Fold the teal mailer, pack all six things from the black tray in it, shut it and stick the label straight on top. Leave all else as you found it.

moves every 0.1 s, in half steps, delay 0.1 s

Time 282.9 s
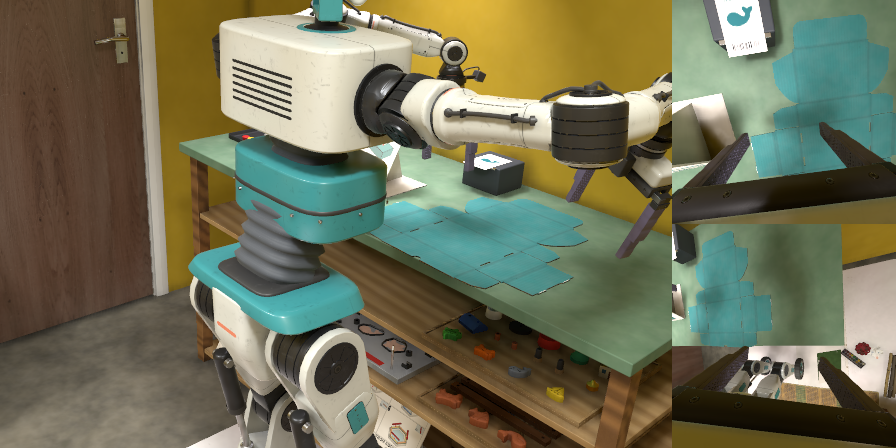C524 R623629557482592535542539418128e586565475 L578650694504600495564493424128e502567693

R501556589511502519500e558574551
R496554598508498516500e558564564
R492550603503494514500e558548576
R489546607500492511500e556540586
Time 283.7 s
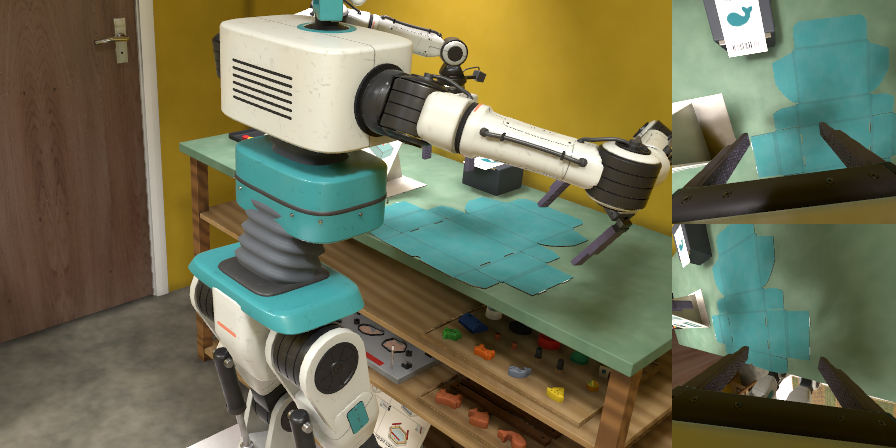C524 R620651599460584538537552423128e610587508 L578650694504600495564493424128e502567693

R494518581486486486500e525476600
R499512571485488484500e517468596
R506504562484490480500e509466593
R512500555485490478500e503460587
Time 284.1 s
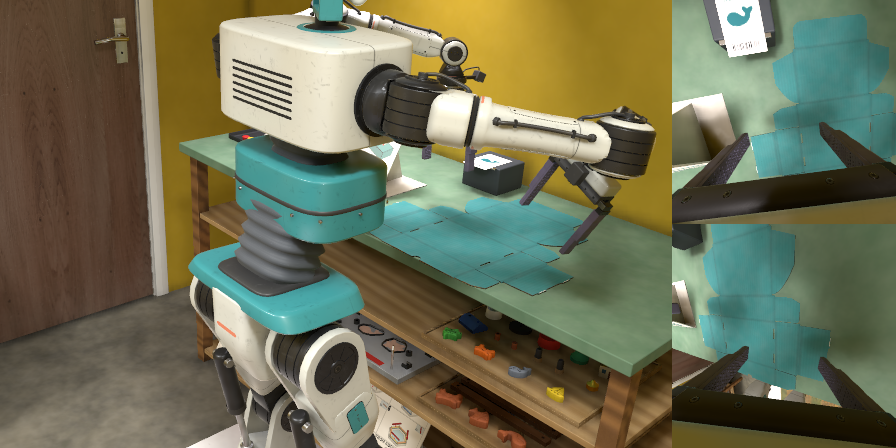C524 R618655617464590524548540422128e616583531 L578650694504600495564493424128e502567693

R518496549486492475500e499454577
R522490541489494476500e493456567
R524484536490494478500e489462555
R526482529492496478500e489466551
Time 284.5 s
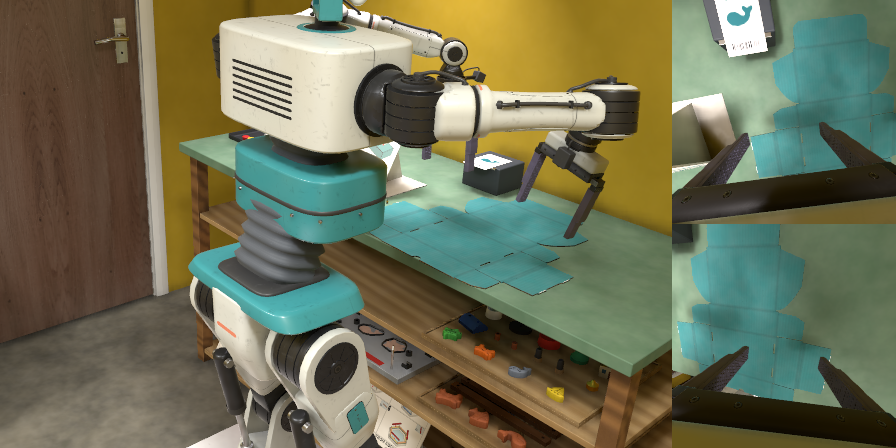C524 R622654628479597512559522422128e616574549 L578650694504600495564493424128e502567693

R524484523493498481500e488468537
R520484518496498484500e490472531
R514488514496498489500e491484522
R509492507497498493500e494488513
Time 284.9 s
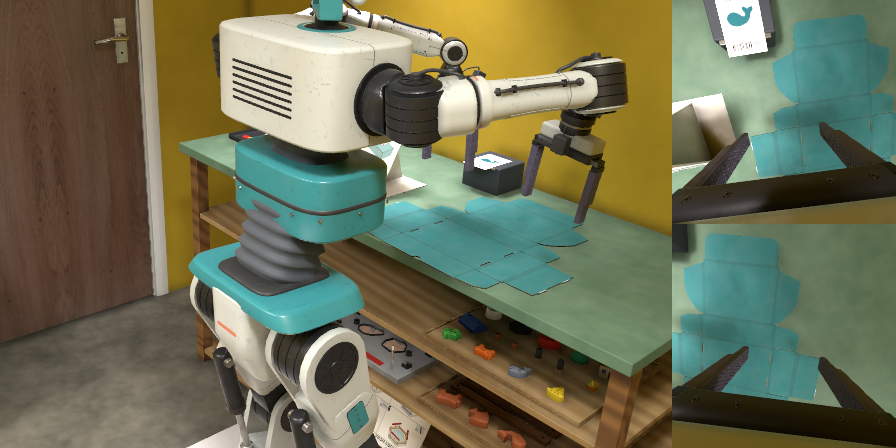C524 R627651634492600506563509423128e613567558 L578650694504600495564493424128e502567693

hold
R501500502
hold
hold
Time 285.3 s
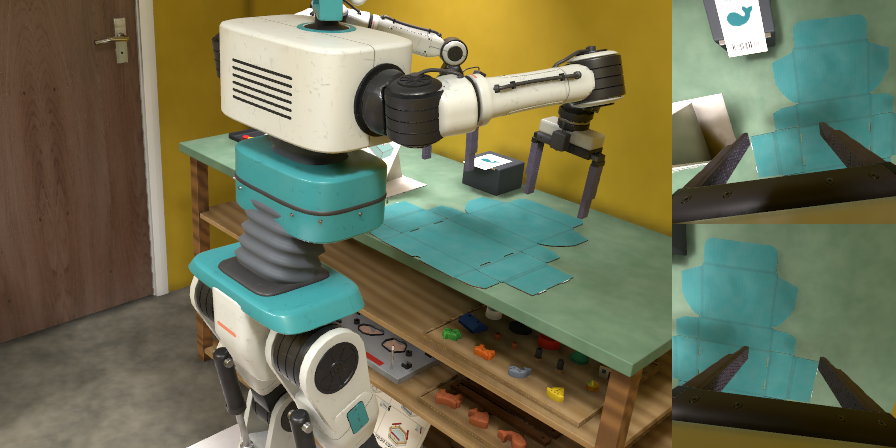C524 R628650635496600505564506423128e613565560 L578650694504600495564493424128e502567693

R500540500500500500460 L500542500500500500460
R498580501500500500460 L500582500500500500460
R498592501500500500460 L502596499500500500460
R500578500 L501580502e512540493
